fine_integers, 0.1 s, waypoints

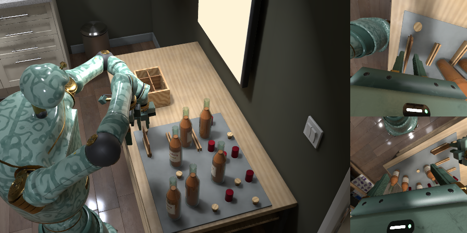R 346 45 1180, 0 0 -100, 0 100 0, 110. L 370 288 951, 0 0 -100, 97 26 0, 24. Base. Camera 499 -908 2161, 1 72 -69, 100 -2 -1
34615,4494,118035,-3,31410,-4,11000,36977,28766,95101,19105,24893,2,2413,0,0,0

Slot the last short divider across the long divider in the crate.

34597,4504,117996,-2,31408,1,11000,37063,29032,93975,19071,24900,-15,2413,14,-75,-3
